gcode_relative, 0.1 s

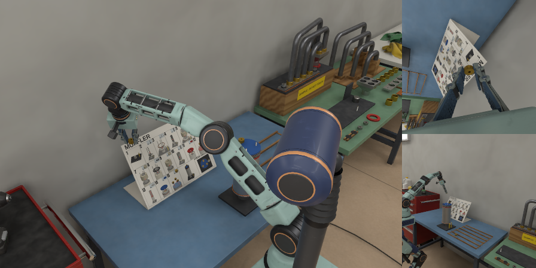R 709 112 346, 31 -29 -90, 70 71 1, 24. Base. Camera -304 685 1144, 60 -56 -57, -68 -73 0

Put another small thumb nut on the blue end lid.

G91 G1 X-15.2 Y-15.8 Z8.6 A0.1 B0.0 C-2.8 S12.7
